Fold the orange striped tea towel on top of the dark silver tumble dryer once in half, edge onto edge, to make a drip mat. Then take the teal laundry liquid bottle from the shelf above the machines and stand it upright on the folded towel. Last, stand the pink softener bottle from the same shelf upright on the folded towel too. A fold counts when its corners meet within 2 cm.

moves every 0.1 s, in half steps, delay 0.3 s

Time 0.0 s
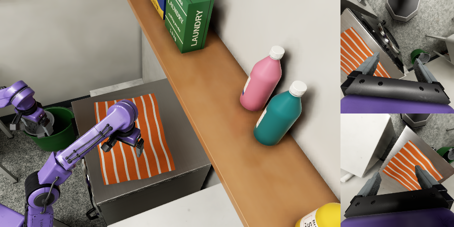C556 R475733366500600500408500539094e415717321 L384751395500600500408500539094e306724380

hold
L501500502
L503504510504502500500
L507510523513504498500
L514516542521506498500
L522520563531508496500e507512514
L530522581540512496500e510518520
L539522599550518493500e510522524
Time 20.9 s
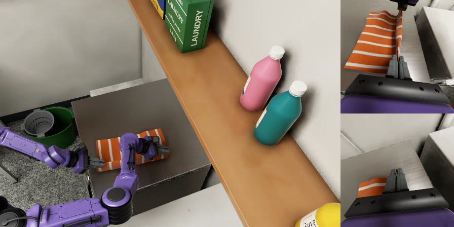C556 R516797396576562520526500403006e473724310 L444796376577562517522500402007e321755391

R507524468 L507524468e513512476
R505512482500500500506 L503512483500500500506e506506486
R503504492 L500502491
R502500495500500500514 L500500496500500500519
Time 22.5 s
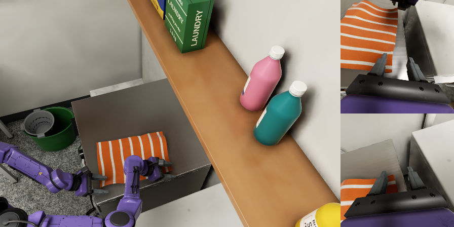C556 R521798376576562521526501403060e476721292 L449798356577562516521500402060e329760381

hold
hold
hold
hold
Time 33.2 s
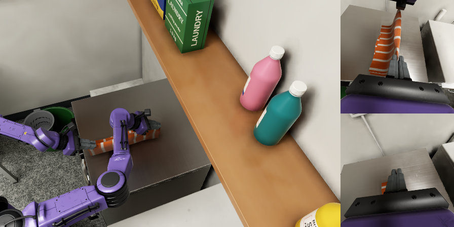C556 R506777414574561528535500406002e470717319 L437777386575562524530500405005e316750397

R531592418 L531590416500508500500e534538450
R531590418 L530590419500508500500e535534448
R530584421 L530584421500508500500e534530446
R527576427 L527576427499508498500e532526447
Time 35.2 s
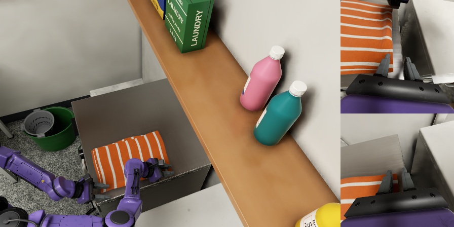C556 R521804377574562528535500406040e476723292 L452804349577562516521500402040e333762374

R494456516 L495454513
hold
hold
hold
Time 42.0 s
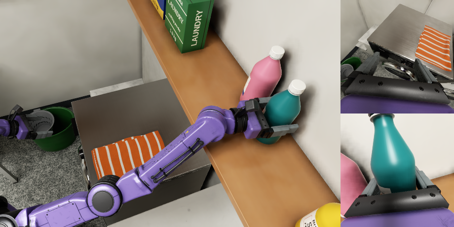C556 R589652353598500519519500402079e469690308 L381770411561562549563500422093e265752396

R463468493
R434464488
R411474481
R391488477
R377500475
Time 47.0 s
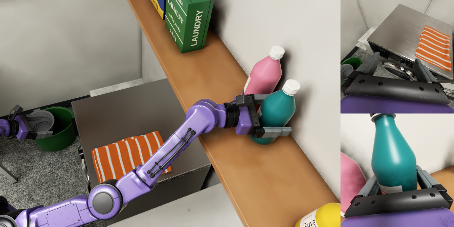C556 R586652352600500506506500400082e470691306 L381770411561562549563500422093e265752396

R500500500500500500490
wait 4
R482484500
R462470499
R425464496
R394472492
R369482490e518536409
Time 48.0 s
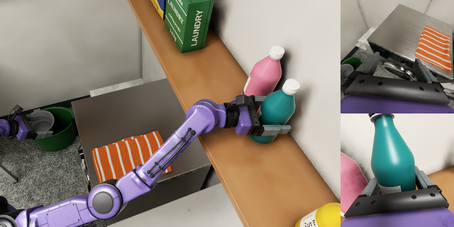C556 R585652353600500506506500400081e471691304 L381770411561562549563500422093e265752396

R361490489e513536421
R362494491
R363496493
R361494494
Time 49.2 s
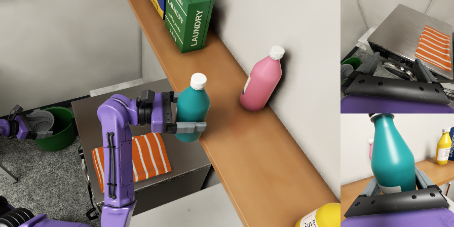C556 R528648349600500506506500400081e474699279 L381770411561562549563500422093e265752396

hold
hold
hold
R496496500
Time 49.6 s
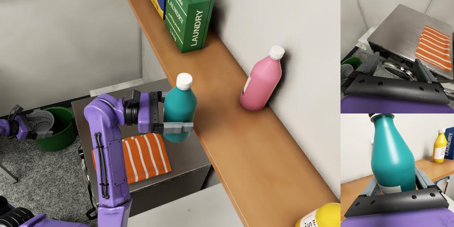C556 R522648349600500506506500400081e473699279 L381770411561562549563500422093e265752396

R495494498
hold
hold
hold
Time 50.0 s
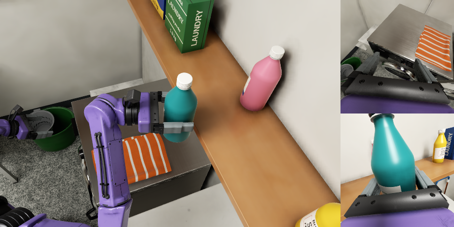C556 R522647349600500506506500400081e473699279 L381770411561562549563500422093e265752396

R489518510
R479544521
R466578536
R460602546
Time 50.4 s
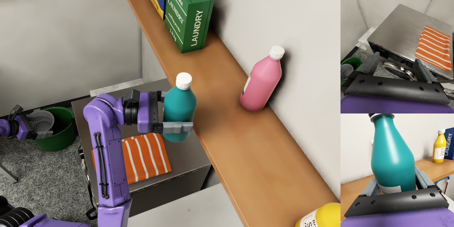C556 R522647349600500506506500400081e473699279 L381770411561562549563500422093e265752396

R455620558500496500500
R453632563500492500500
R455636568500486500500
R458640574498480501500
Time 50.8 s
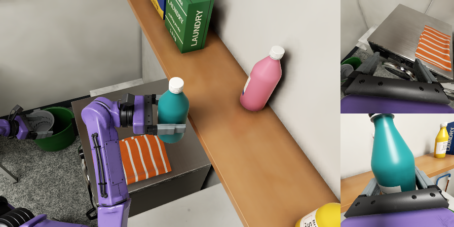C556 R517657353600500506506500400081e474701279 L381770411561562549563500422093e265752396

R462640578498470501500
R465642584499462503500
R467644587501456502500
R468646589499452503500
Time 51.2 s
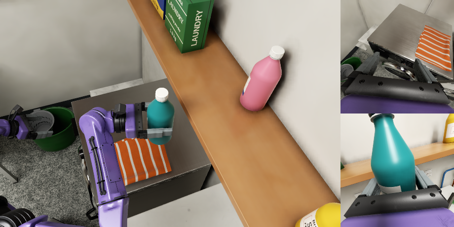C556 R510680364599499512512500401081e475704279 L381770411561562549563500422093e265752396

R468646589498450501500
R468646589498450501500
R466646590498450501500e503530512 Le500502500
R465646588500450500500
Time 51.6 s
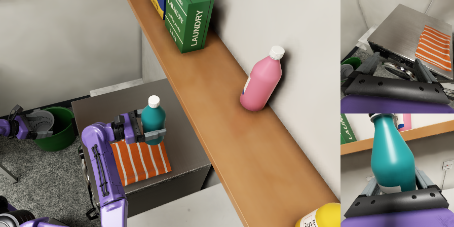C556 R504707380593500537537500407081e475710279 L381770411561562549563500422093e265752396

R466648585498450501500
R470648577498454501500
R475646563497462499500
R479644548497470499500
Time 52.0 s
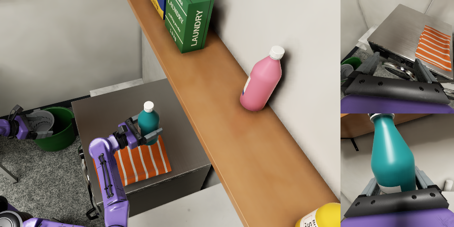C556 R499731395579500561561501421081e476715282 L381770411561562549563500422093e265752396

R486642531
R491638518500488500500
R495634509
R499626503
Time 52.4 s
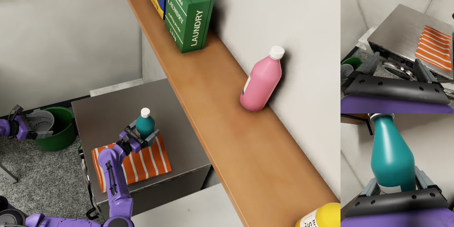C556 R494755405564500577577500436081e476719291 L381770411561562549563500422093e265752396

R500610500
R499588498
R497562499
R497540499e493524512
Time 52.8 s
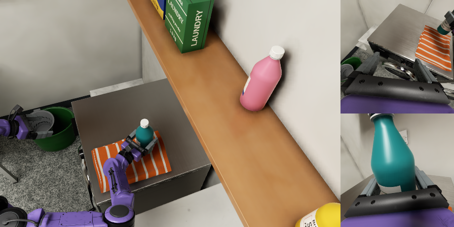C556 R494775407561499579579500439081e475724299 L381770411561562549563500422093e265752396

R499522498e495518504
Re498508501
hold
hold
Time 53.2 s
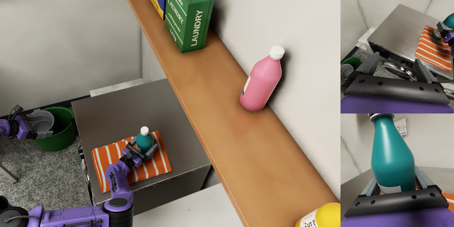C556 R494789407561500579579500439081e473730305 L381770411561562549563500422093e265752396

hold
hold
hold
hold
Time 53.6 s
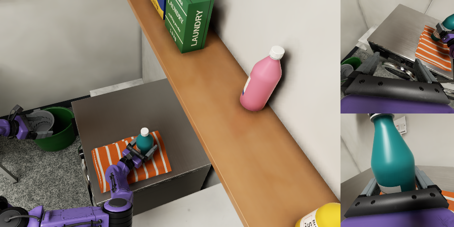C556 R494789407561500579579500439081e473730305 L381770411561562549563500422093e265752396

R502500499
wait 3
R500500500500500500513
hold
hold
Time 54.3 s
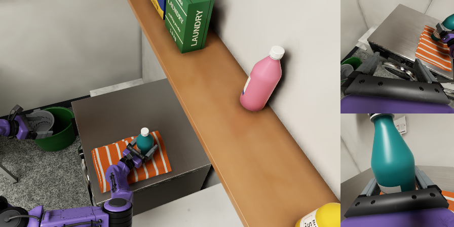C556 R494789407561500579579500439081e473730305 L381770411561562549563500422093e265752396

hold
R500500500
hold
hold
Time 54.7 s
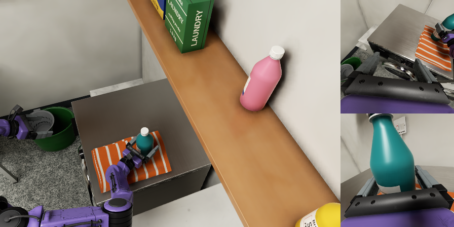C556 R494789407561500579579500439094e473730305 L381770411561562549563500422093e265752396

R485496483
R470494461
R452490439
R444484425
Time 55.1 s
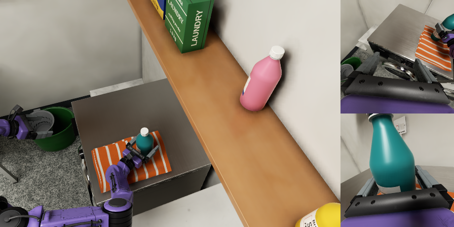C556 R494789407561500579579500439094e473730305 L381770411561562549563500422093e265752396

R437474420
R437460421
R453424440
R472388465
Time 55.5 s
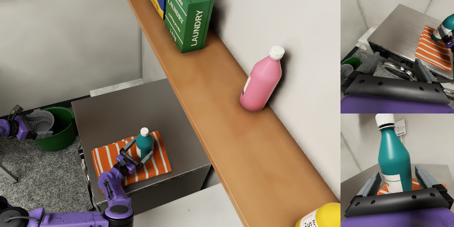C556 R485787395561500579579500439094e474728297 L381770411561562549563500422093e265752396

R489356486
R496344497
R502338499
R507338497500502500500
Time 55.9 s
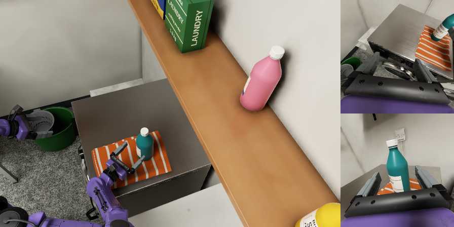C556 R479772388561500579579500439094e475722283 L381770411561562549563500422093e265752396

R518338487500506500500
R532340475500510500500
R551346462501514497500
R564350453501516497500e475498434
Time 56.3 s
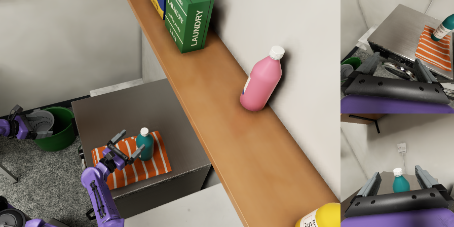C556 R480746387562501578578500438094e473718269 L381770411561562549563500422093e265752396

R571354441502520499500e474498442
R571354435500522500500
R567354427500522500500
R564354425500522500500
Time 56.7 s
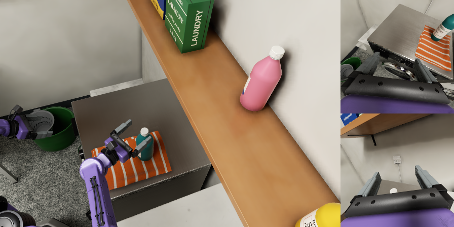C556 R490720380569500573573500431094e469717258 L381770411561562549563500422093e265752396

R565356424502522499500
R567358427502524499500
R569358431500524500500
R571358435500522500500
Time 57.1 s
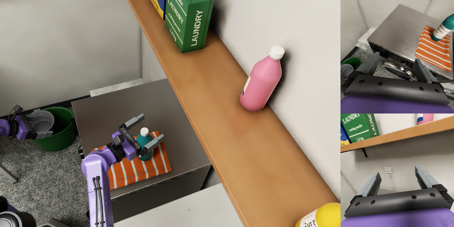C556 R501696368577500563563500423094e466718253 L381770411561562549563500422093e265752396

R581366443500520500500
R594380459500518500500
R607408486500516500500
R617438512
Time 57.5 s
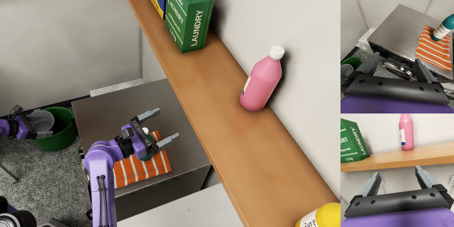C556 R513673357585500553553500415094e468716256 L381770411561562549563500422093e265752396

R620468537502506499500
R617490550
R609502556501502497500
R601506553
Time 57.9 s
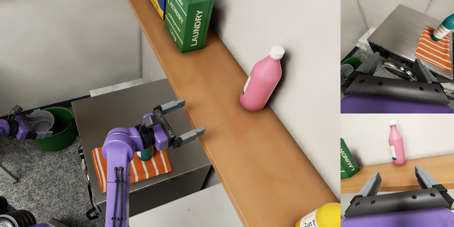C556 R531660357588501547547500412094e472711266 L381770411561562549563500422093e265752396

R584506546
R566506535
R540504523
hold
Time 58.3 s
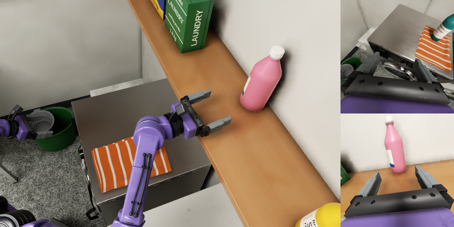C556 R548660366589500546546500411094e474707275 L381770411561562549563500422093e265752396

hold
hold
hold
hold
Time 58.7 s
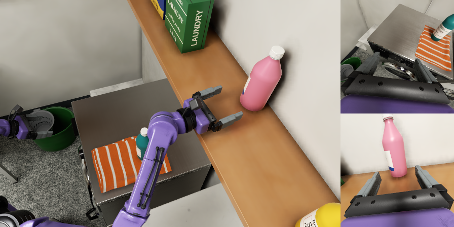C556 R554660369589500546546500411094e475705279 L381770411561562549563500422093e265752396

hold
R499502503
hold
hold
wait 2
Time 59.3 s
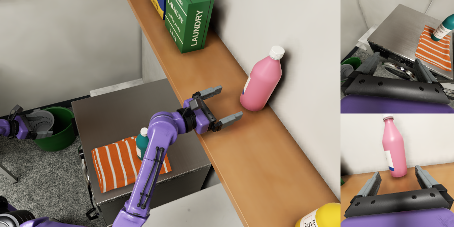C556 R554661369589500546546500411094e475706279 L381770411561562549563500422093e265752396

R517494512
R536488523
R558484536e504482563
R570484544500498500500
R575490544
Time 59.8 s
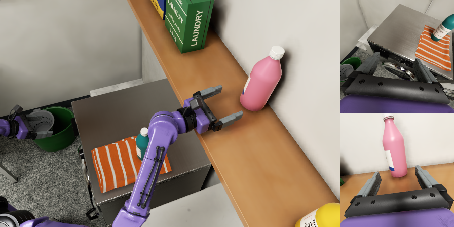C556 R556660370589500546546500411094e475705281 L381770410561562549563500422093e265752396

R574496542
R572498538
R568498536
R562498532
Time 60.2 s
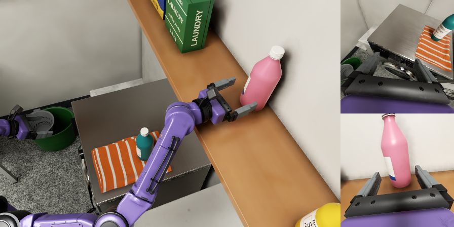C556 R567658377588500547547500412094e475701294 L381770411561562549563500422093e265752396

R551498527
R531500518
hold
hold
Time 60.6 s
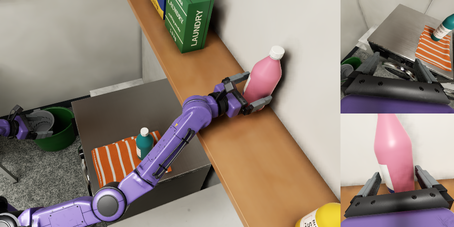C556 R577658383588500547547500412094e472696306 L381770411561562549563500422093e265752396

hold
hold
hold
R501500502500500500460
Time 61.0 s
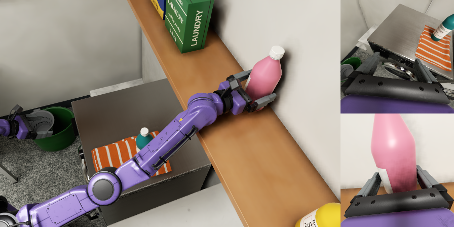C556 R580658384588500547547500412094e468692315 L381770411561562549563500422093e265752396

R500500500500500500460
R500498500500500500460
R498498501500500500490
R498498501500500500490
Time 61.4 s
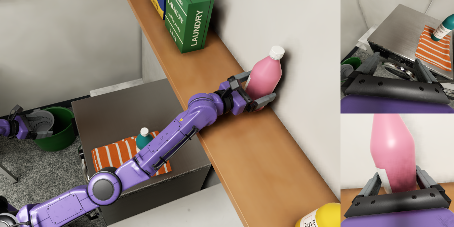C556 R580658384588500547547500412080e468692316 L381770411561562549563500422093e265752396

R498498501500500500490
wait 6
R496496500
hold
hold
hold
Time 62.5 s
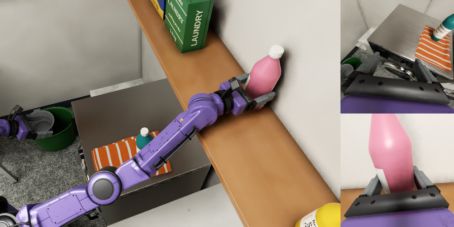C556 R580658384588500547547500412079e468692316 L381770411561562549563500422093e265752396

hold
R484480494
R469466486
R447462473
R427470460
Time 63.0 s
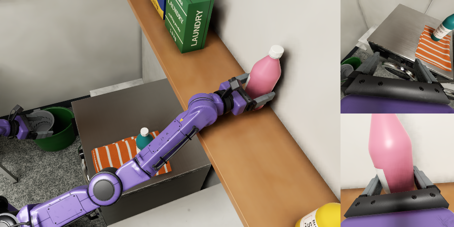C556 R580658384588500547547500412079e468692315 L381770411561562549563500422093e265752396

R409480451
R398488445
R391492444
R385494442
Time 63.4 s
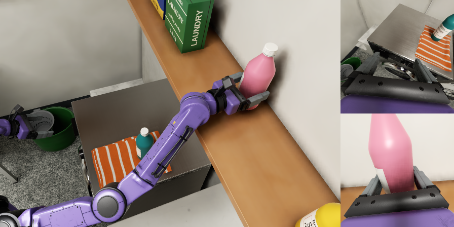C556 R572654380588500547547500412079e472695305 L381770411561562549563500422093e265752396

R384492443
R384490440
R384490440
R386490440
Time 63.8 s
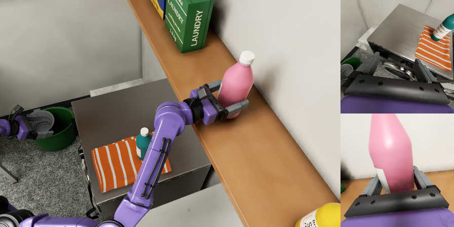C556 R553654370588500547547500412079e475702282 L381770411561562549563500422093e265752396

R387490441
R392492443
R405492451
R425492461
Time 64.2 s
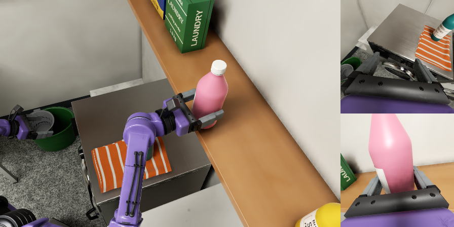C556 R534653360588500547547500412079e473707271 L381770411561562549563500422093e265752396

R449492473
hold
hold
R496494497
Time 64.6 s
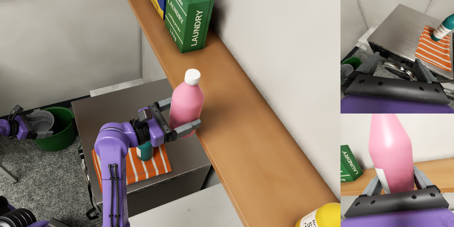C556 R521653353588500547547500412079e472710265 L381770411561562549563500422093e265752396

hold
hold
hold
hold
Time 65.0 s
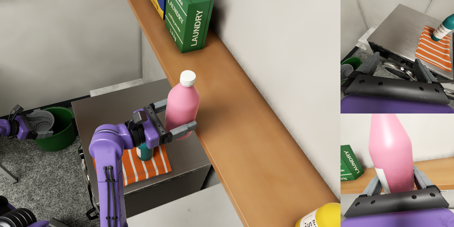C556 R520653352588501547547500412079e471710265 L381770411561562549563500422093e265752396

R495494498
R494494496
hold
hold
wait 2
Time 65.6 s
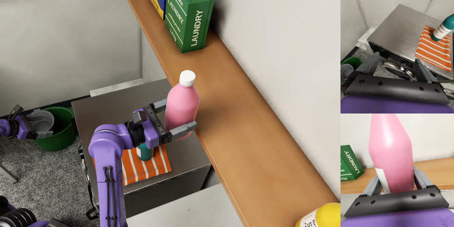C556 R520653352588500547547500412079e471710265 L381770411561562549563500422093e265752396

hold
R483514506
R466536512
R444566523
R430584530
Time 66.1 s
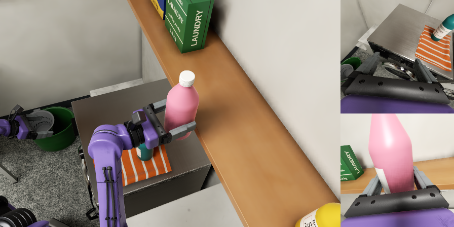C556 R519653352588500547547500412079e471710265 L381770411561562549563500422093e265752396

R419602535
R415612539500496500500
R415620545500492500500
R422622554500488500500
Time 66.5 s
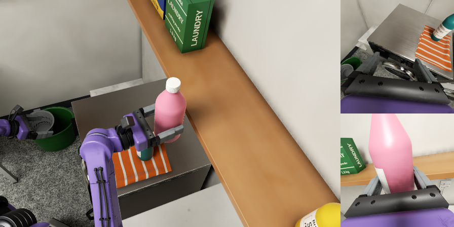C556 R510666356588500547547500412079e470714262 L381770411561562549563500422093e265752396

R435626572500482500500
R448628590500478500500
R452632599498472501500
R447634597498470501500
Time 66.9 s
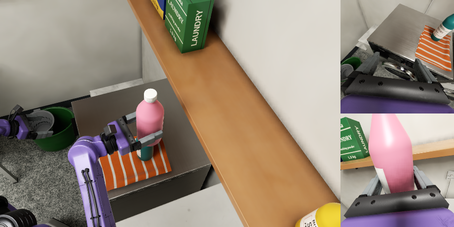C556 R497686365586499552552500414079e469716260 L381770411561562549563500422093e265752396

R435634587498466501500
R426634576500466500500
R415634563500466500500
R407634552500466500500
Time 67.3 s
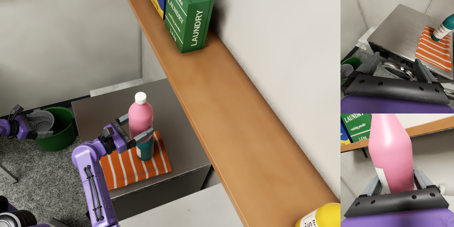C556 R490706379578500563563500422078e471715263 L381770411561562549563500422093e265752396

R400634537500466500500
R399636525500468500500e508520540
R405636510500472500500e508526545
R419638504498476501500e508530549
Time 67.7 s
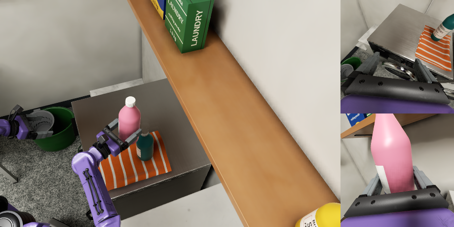C556 R474731390562500578578500438079e474716272 L381770411561562549563500422093e265752396

R442630504502482499490e506532559
R461634508500488500490e506534568
R479632508502492499490e501542571
R489628505
